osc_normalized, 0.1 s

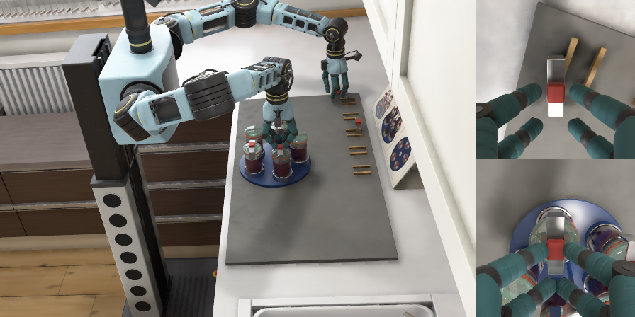R 418 -107 135, 0 0 -100, -100 0 0, 11, tips 19 -14 131, 19 14 131, -19 7 129, -19 -7 129. L 604 289 51, 0 0 -100, 31 -95 0, 24, tips 18 20 132, 19 -20 131, -19 -20 131, -19 20 131. Base. Camera 456 -1433 1064, -10 80 -59, 99 5 -9

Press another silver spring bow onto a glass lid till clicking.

[0.001, 0.003, -0.019, 0.000, 0.000, 0.000, 1.00, 0.000, 0.000, 0.000, 0.000, 0.000, 0.000, 0.000, 0.000, 0.000, 0.000, 0.000, 0.000, 0.000, 0.000, 0.000, 0.000, 0.000, 0.000, 0.78, 0.000, -0.009, 0.000, 0.000, 0.007, 0.000, 0.000, 0.000, 0.000, 0.000, 0.000, 0.000, 0.000, 0.000, 0.000]
